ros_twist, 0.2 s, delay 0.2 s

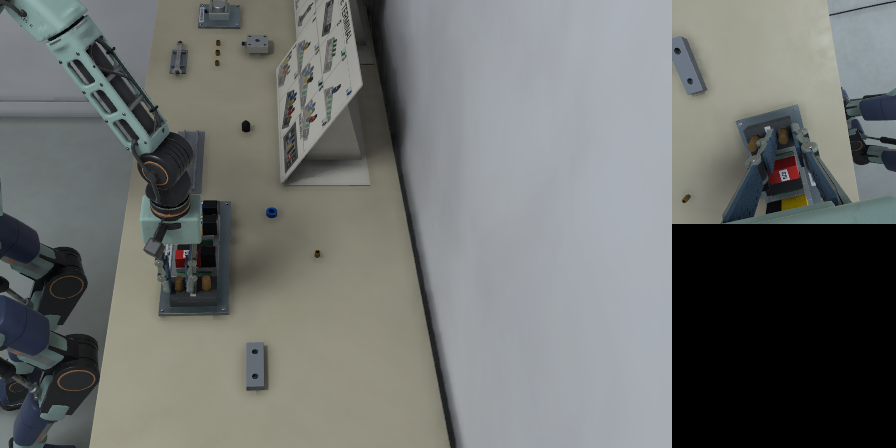R 374 -304 61, -1 -1 -100, -97 25 1, 26. Camera 274 -1237 1157, 27 65 -71, 94 -32 7

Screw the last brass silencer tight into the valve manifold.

twist: {linear: {x: 0.002, y: 0.000, z: -0.001}, angular: {x: 0.04, y: 0.02, z: 2.03}}
gripper: {position: 0.026}
